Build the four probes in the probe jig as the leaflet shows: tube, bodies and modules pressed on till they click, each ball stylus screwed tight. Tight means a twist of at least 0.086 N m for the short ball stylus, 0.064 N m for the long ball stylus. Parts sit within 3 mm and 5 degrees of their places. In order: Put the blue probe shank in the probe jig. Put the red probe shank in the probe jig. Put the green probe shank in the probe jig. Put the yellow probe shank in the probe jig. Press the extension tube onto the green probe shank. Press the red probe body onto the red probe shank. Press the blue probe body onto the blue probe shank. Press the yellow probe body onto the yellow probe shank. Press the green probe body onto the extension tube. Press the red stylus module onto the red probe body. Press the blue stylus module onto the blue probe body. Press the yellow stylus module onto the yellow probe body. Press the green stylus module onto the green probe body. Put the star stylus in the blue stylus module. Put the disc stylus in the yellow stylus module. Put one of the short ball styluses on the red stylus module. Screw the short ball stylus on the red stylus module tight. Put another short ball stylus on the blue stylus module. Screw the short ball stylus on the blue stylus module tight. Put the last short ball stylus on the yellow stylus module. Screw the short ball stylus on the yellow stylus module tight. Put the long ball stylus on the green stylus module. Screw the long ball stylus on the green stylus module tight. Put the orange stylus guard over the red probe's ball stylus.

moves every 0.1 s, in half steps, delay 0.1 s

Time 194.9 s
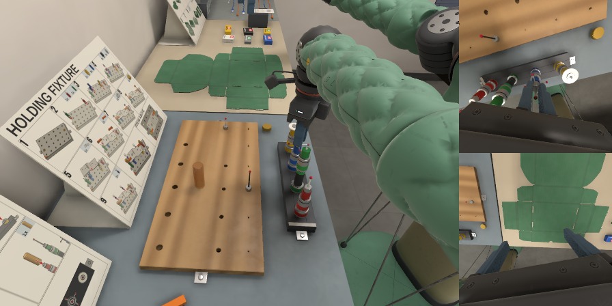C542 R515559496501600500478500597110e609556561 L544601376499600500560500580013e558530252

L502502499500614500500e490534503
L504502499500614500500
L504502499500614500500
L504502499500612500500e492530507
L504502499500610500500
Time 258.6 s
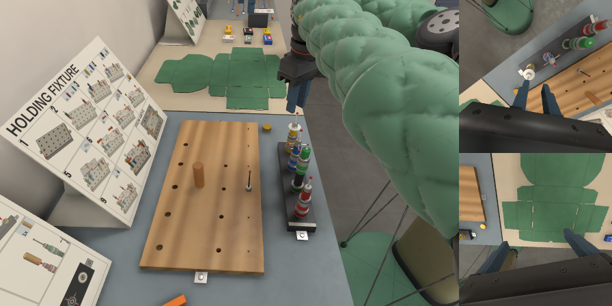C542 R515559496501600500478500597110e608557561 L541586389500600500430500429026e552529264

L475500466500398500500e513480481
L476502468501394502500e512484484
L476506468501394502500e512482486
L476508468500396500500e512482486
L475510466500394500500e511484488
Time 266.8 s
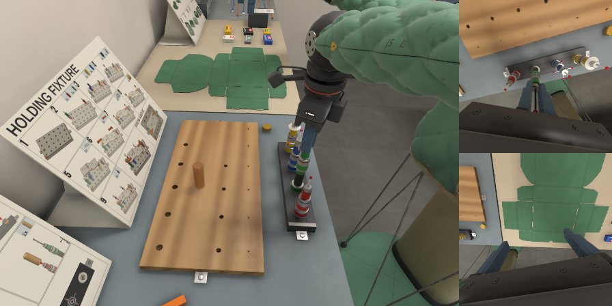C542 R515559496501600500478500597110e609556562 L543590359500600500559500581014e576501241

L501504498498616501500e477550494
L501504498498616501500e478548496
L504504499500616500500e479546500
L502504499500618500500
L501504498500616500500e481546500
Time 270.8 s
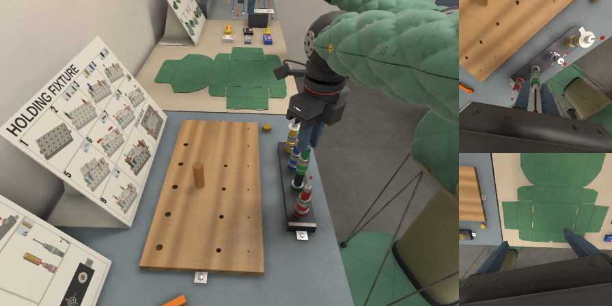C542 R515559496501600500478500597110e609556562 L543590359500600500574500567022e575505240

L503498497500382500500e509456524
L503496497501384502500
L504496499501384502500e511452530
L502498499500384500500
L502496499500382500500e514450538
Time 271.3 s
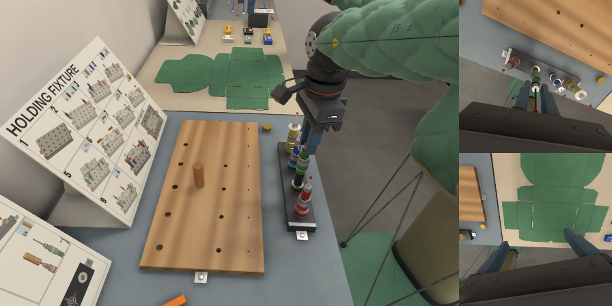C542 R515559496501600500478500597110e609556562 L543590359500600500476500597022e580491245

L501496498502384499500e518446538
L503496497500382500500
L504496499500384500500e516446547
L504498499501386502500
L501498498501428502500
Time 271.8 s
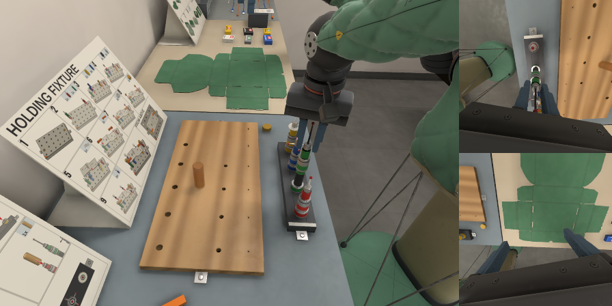C542 R515559496501600500478500597110e609556562 L543590359500600500403500525022e586476255

L501498498500470500500
L501498498
hold
L504498499500500500479
hold
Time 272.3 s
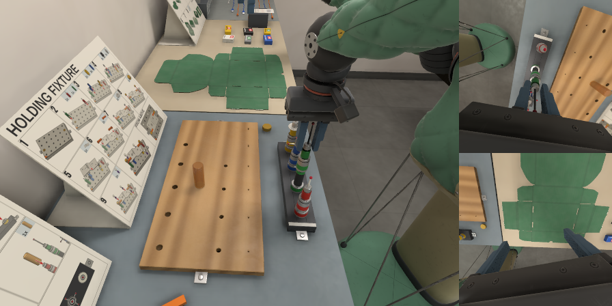C542 R515559496501600500478500597110e608557561 L543590359500600500400500502022e589471259

hold
hold
L501496498500506500500
L501498498500544500500e479528487
L501498498500588500500
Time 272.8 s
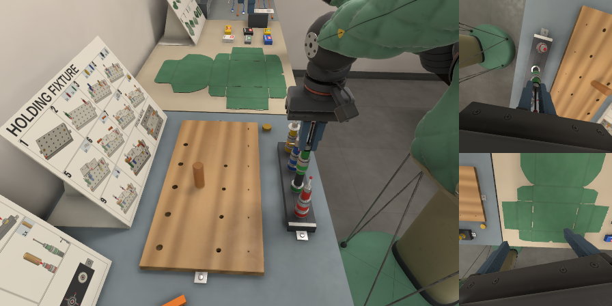C542 R515559496501600500478500597110e608557561 L543590359500600500400500506013e589471259

L501500498500614500500e461568462
L501500498502620499500
L504500499501618502500e464566471
L504500499501618502500e468560478
L504502501500618500500
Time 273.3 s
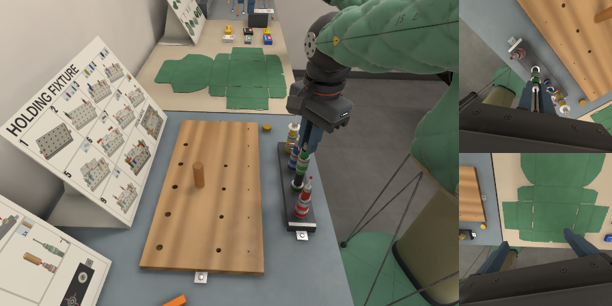C542 R515559496501600500478500597110e608556561 L543590359500600500455500589013e582486248

L502500499500616500500e469562482
L501500498500618500500
L504500499500620500500e475556487
L504500499500618500500
L502500499500620500500e476552491
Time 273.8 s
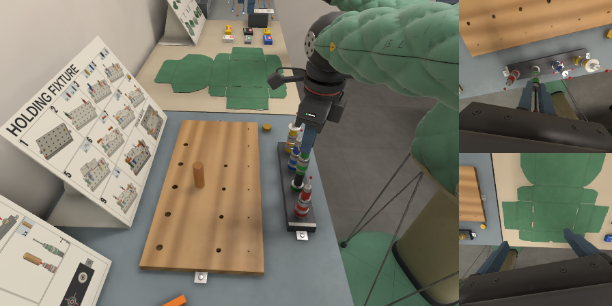C542 R515559496501600500478500597110e609556562 L543590359500600500556500583013e577500242

L502500499500618500500
L504500499500612500500e480546496
L504500499500612500500
L502500499500614500500e482544495
L502500499500614500500
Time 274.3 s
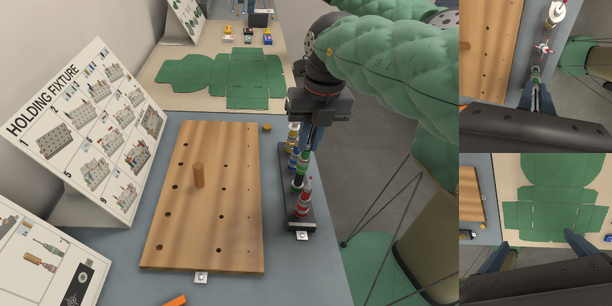C542 R515559496501600500478500597110e609556561 L543590359500600500600500492013e573512238

L504500499501612502500e484540501
L504500499501614502500
L504500499500610500500e485540498
L501500498500612500500
L502500499500612500500e486536502
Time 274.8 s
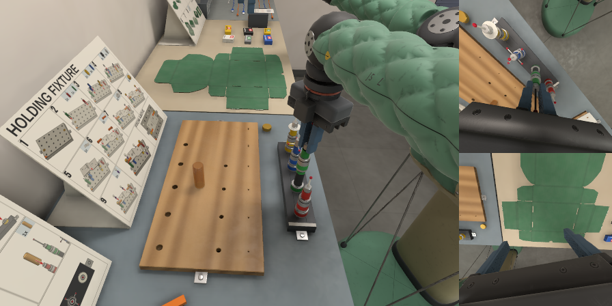C542 R515559496501600500478500597110e609556562 L543590359500600500544500410013e570521236

L504500499500612500500
L504500499500612500500e487534504
L501500498500612500500
L502500499500612500500e488532502
L504500499500600500500
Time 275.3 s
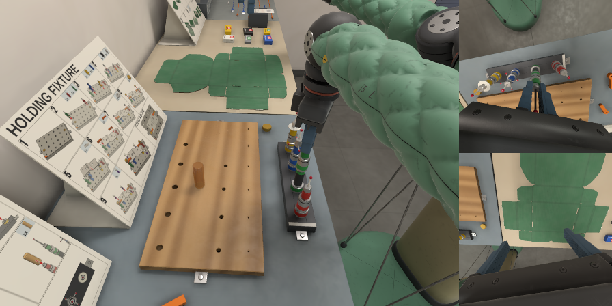C542 R515559496501600500478500597110e609556562 L543590359500600500445500416013e568530235

L504500499501556502500
L502500499500518500500
L502500499500502500500
hold
L503500497500500500510
L503500497500500500508
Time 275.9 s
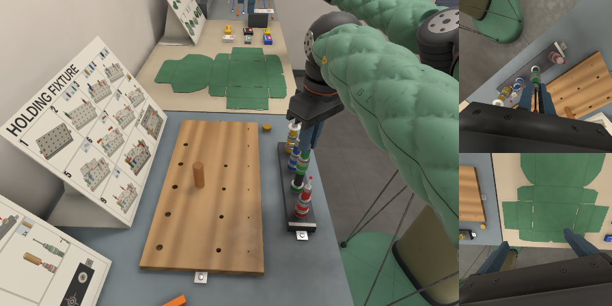C542 R515559496501600500478500597110e609556562 L543590359500600500420500441013e567533235

hold
hold
L502496499501494502500
L502496499501458502500e498490507
L504494499500416500500
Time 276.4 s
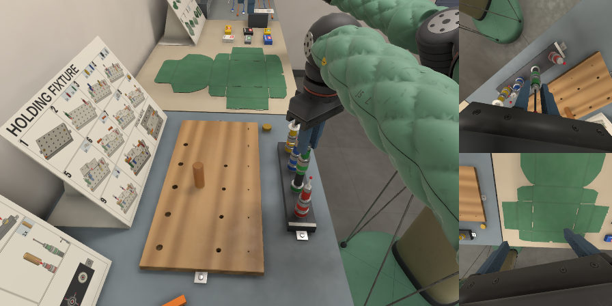C542 R515559496501600500478500597110e609556562 L543591359500600500420500440021e567533235

L504494499502394499500e502476508
L502496499502390499500
L501496498500386500500e502472508
L503496497500388500500
L502494499500386500500e503468510
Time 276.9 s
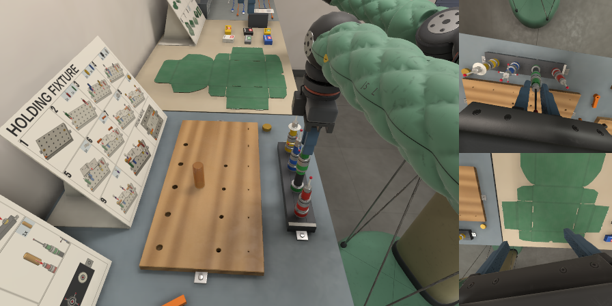C542 R515559496501600500478500597110e609556562 L543590359500600500498500400021e569526235

L504498499500388500500
L502496499500388500500e502468514
L502498499500388500500
L501496498500386500500e504466513
L503498497500388500500
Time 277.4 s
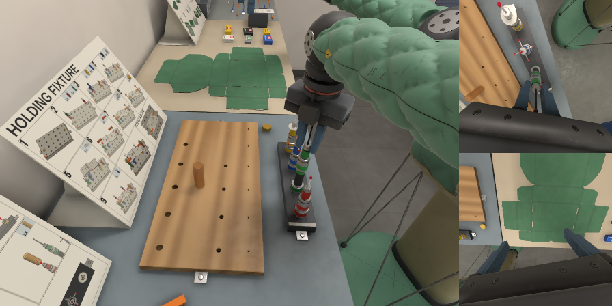C542 R515559496501600500478500597110e609556562 L543590359500600500585500447021e572517237

L504496499500388500500e505464515
L504498499500388500500
L502496499500388500500e506462519
L502498499500388500500
L502498499500384500500e507458523
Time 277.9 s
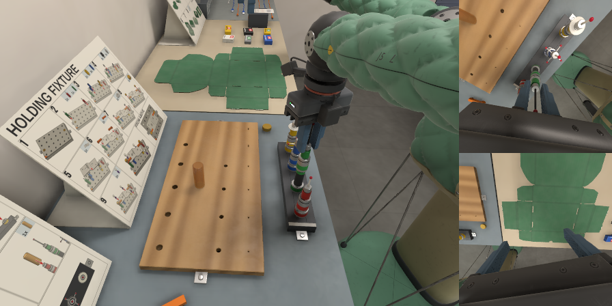C542 R515559496501600500478500597110e609556562 L543590359500600500589500546021e575507240

L503498497500384500500
L503496497500384500500e511456524
L503496497501382502500
L502496499501382502500e511452530
L502496499500380500500e510448534
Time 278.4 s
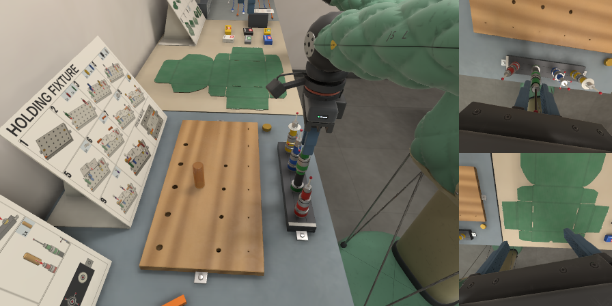C542 R515559496501600500478500597110e609557561 L543590359500600500503500600021e579494244

L502496499502384499500
L502496499500382500500e516448539
L503498497500382500500
L504496499500384500500e519444549
L504498499501396502500
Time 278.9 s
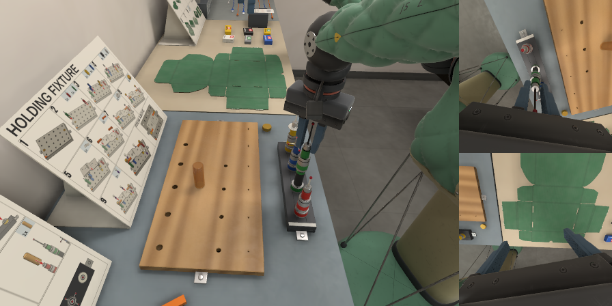C542 R515559496501600500478500597110e608557561 L543590359500600500413500549021e585479253

L501496498501438502500
L503498497500480500500
hold
hold
L502498499500500500479
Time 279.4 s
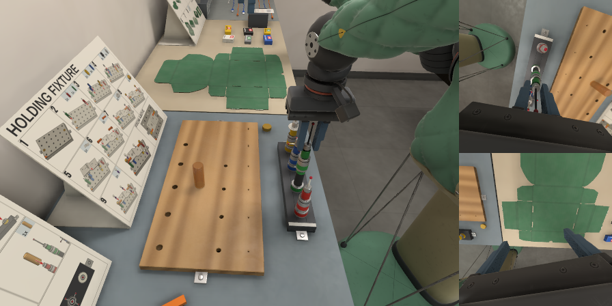C542 R515559496501600500478500597110e608557561 L543590359500600500400500502021e589471258

hold
hold
hold
L501496498500516500500
L501498498500558500500e476536482
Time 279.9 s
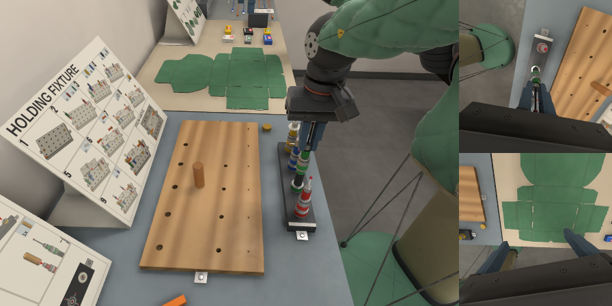C542 R515559496501600500478500597110e608557561 L543590359500600500400500502013e589471259

L502498499500598500500
L504500499500616500500e461568462
L503500497502616499500e465566467
L504500499502618499500
L502500499500620500500e467566474
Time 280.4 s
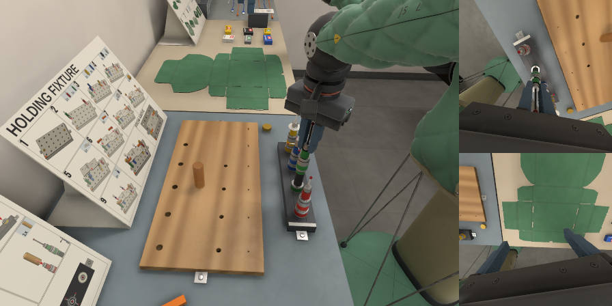C542 R515559496501600500478500597110e608557561 L543590359500600500432500574013e583483250

L502500499500616500500
L502500499500618500500e471558482
L504500499501620502500
L504500499501618502500e475554487
L503500497500616500500
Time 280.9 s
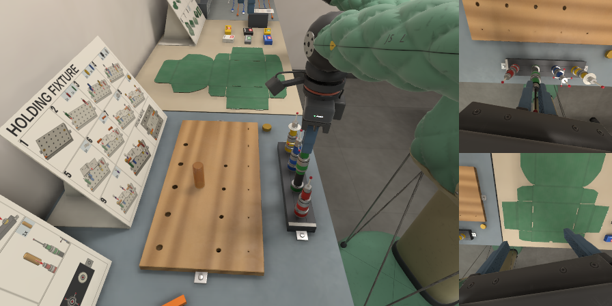C542 R515559496501600500478500597110e609556562 L543590359500600500535500594013e577499242

L502500499500618500500e477550492
L502500499500616500500
L502500499500612500500e480544498
L504500499500612500500
L504500499500612500500e482544497
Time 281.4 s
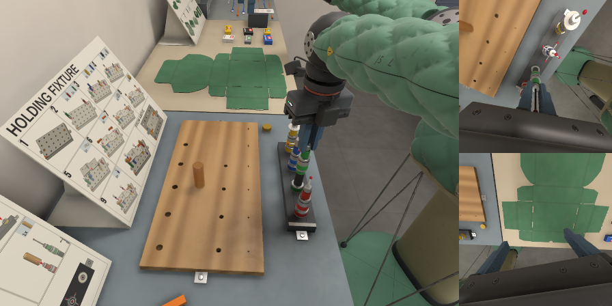C542 R515559496501600500478500597110e609556562 L543590359500600500599500516013e574510238

L502500499500612500500
L502500499500614500500e483542499
L504500499501612502500
L504500499501612502500e485538500
L502500499500612500500
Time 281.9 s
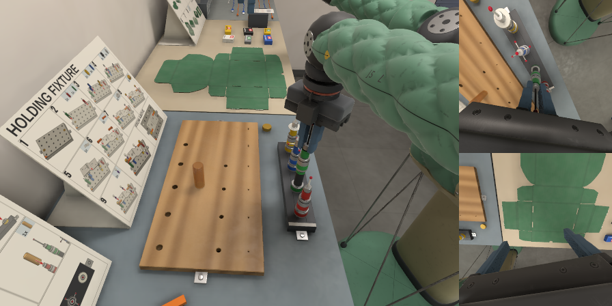C542 R515559496501600500478500597110e609557561 L543590359500600500565500424013e571521236

L502500499500612500500e486536502
L504500499500612500500
L504500499500610500500e488534502
L502500499500614500500
L502500499500612500500e488534502
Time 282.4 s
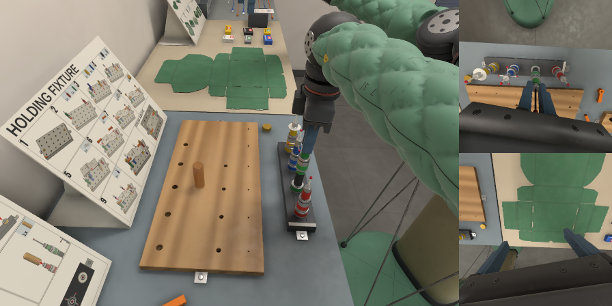C542 R515559496501600500478500597110e609556562 L543590359500600500468500405013e569529235

L504500499500588500500
L504500499500542500500
L504500499500512500500
hold
hold
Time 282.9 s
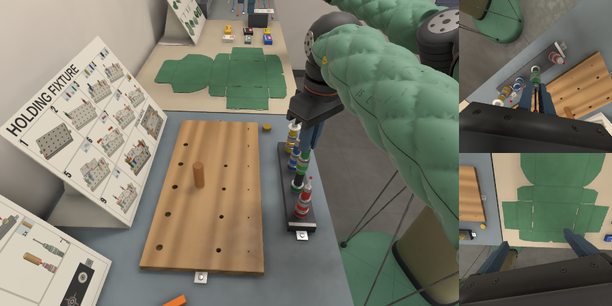C542 R515559496501600500478500597110e609556562 L543590359500600500420500440013e567534235

L501500498500500500510
L501500498500500500508
hold
hold
L504496499500474500500
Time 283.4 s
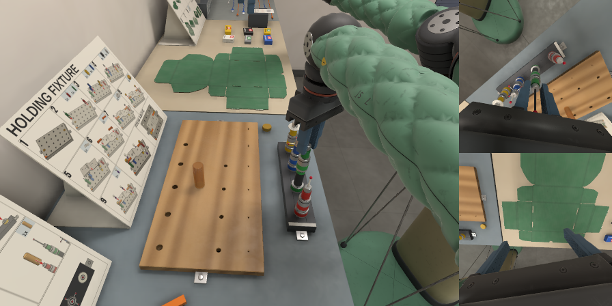C542 R515559496501600500478500597110e609556562 L543591359500600500419500441021e567534235

L504494499501430502500e500482506
L504494499501400502500
L504494499502390499500e503472510
L502496499502390499500
L502496499500386500500e503468510
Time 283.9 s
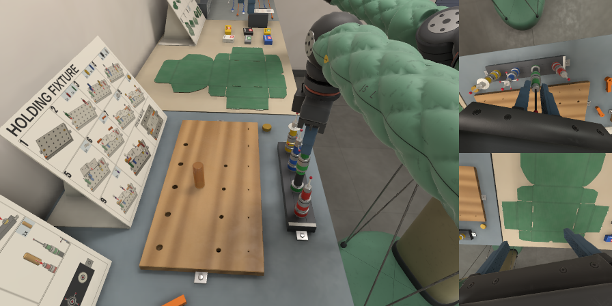C542 R515559496501600500478500597110e609556562 L543590359500600500470500405021e569529235

L501498498500388500500
L501496498500386500500e503470510
L504496499500386500500
L504496499500388500500e502468514
L504498499500388500500
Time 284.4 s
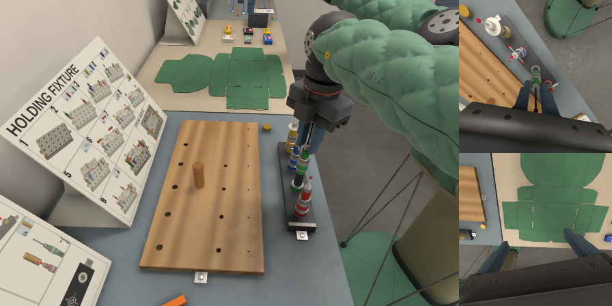C542 R515559496501600500478500597110e609556562 L543590359500600500566500425021e571520236

L501496498500390500500e504466513
L502498499500388500500
L502496499500386500500e505464517
L504498499500386500500
L503496497500386500500e508462519
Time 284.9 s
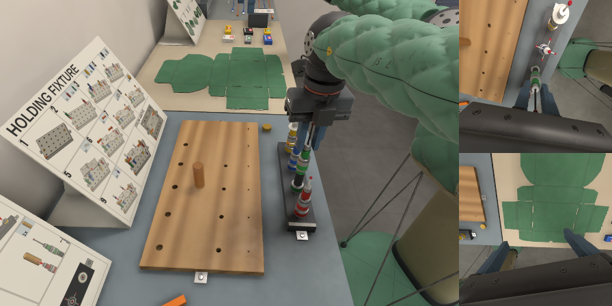C542 R515559496501600500478500597110e609556562 L543590359500600500598500518021e574510239

L503498497500382500500
L502496499501382502500e509456522
L502498499500380500500e509454522
L502496499500382500500
L502496499500382500500e511454528
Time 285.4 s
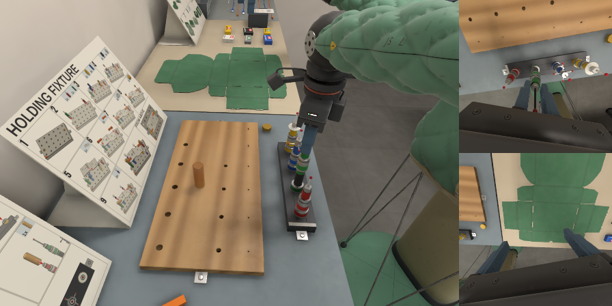C542 R515559496501600500478500597110e609556562 L543590359500600500532500595021e578498243

L504498499501380502500
L503498497501380502500e515448535
L503496497502380499500e515446537
L501496498502382499500
L502498499500382500500e516446547
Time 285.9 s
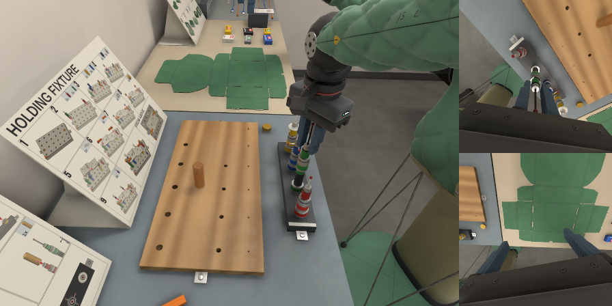C542 R515559496501600500478500597110e609556561 L543590359500600500431500573021e583483250

L504498499500386500500
L502496499500420500500
L501496498500466500500
hold
hold
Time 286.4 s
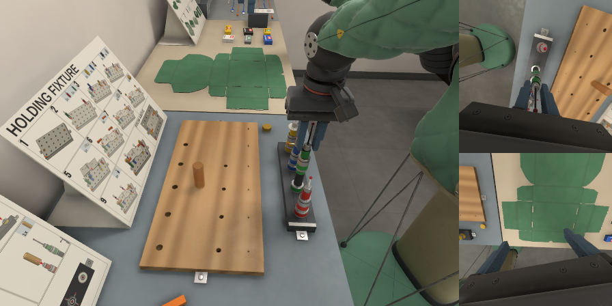C542 R515559496501600500478500597110e608557561 L543590359500600500400500502021e588472258

L504498499501500502479
hold
L504496499
hold
L501496498500504500500
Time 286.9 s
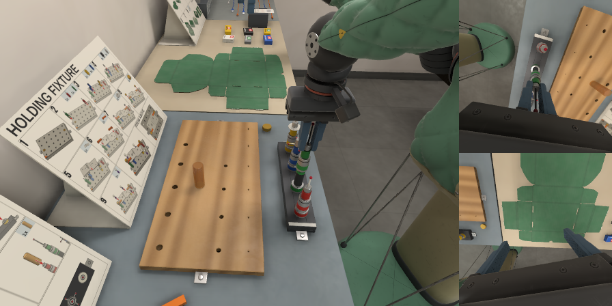C542 R515559496500600500478500597110e608557561 L543590359500600500400500502014e589472258

L502498499500540500500e479524494
L502498499500584500500
L503500497500612500500e462566464
L503500497500618500500
L504500499500620500500e464568471
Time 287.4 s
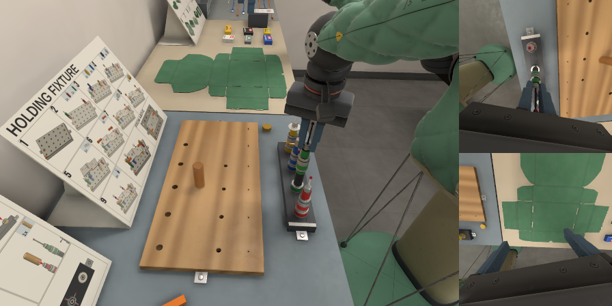C542 R515559496501600500478500597110e608557561 L543590359500600500414500550013e585479252

L502500499500616500500
L502500499500618500500e468562478
L502500499500618500500
L504500499500620500500e473558485
L503500497500618500500
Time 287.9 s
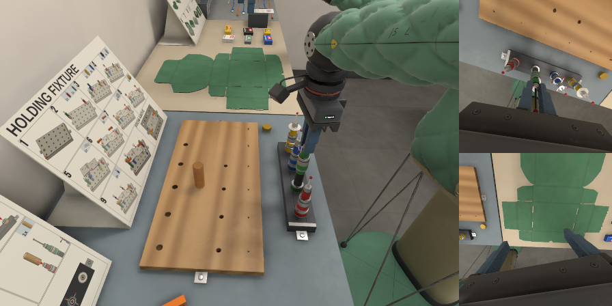C542 R515559496501600500478500597110e609556562 L543590359500600500504500600013e579495244

L502500499500620500500e476554489
L502500499501620502500
L502500499501618502500e479548492
L503500497500614500500
L504500499500612500500e480544498
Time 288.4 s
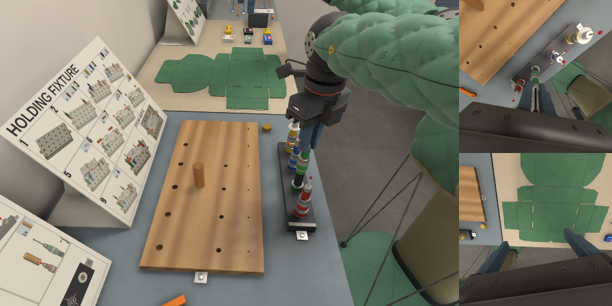C542 R515559496501600500478500597110e609557561 L543590359500600500590500544013e575508239

L502500499500612500500
L502500499500612500500e481542500
L502500499500612500500
L504500499501614502500e485540498
L504500499501612502500
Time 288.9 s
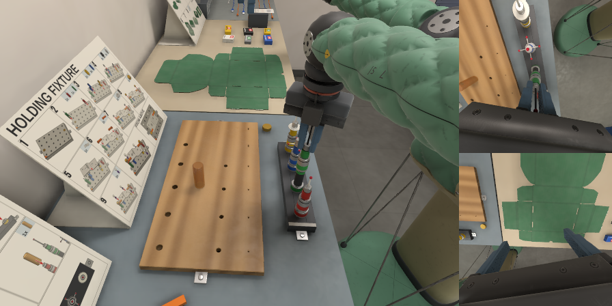C542 R515559496501600500478500597110e609556562 L543590359500600500584500445013e571518237

L504500499500612500500e485538500
L502500499500612500500
L502500499500612500500e487536500
L504500499500612500500
L504500499500612500500e488534502
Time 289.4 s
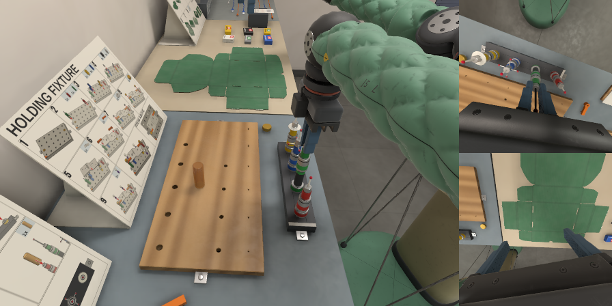C542 R515559496501600500478500597110e609556562 L543590359500600500496500400013e569527236

L502500499500614500500
L502500499500600500500e490528501
L504500499502564499500
L504500499502522499500
hold
